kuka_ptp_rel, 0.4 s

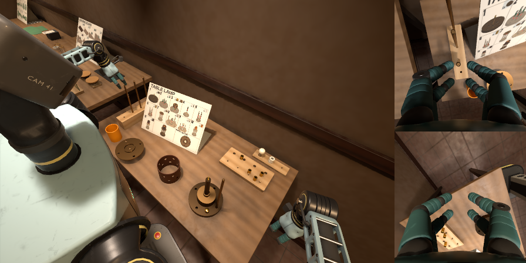R joints 71 63 -85 95 -100 79 50, 480 -326 190, 0 0 -100, -96 29 0, 28, tips 18 -22 131, 19 22 131, -19 22 131, -19 -22 131. L joints 101 109 -99 78 -85 75 -119, 326 688 294, 31 1 -95, 5 -100 1, 22, tips 19 19 131, 19 -19 131, -19 -19 131, -19 18 131. Torso joints 792. Base. Camera 132 -285 857, 42 55 -72, 81 -59 2

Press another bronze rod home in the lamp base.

R: GRIP(27.5)
L: PTP_REL {A1 -0.14, A2 -0.86, A3 -0.13, A4 -1.91, A5 0.95, A6 0.15, A7 -1.16}
L: GRIP(22.8)
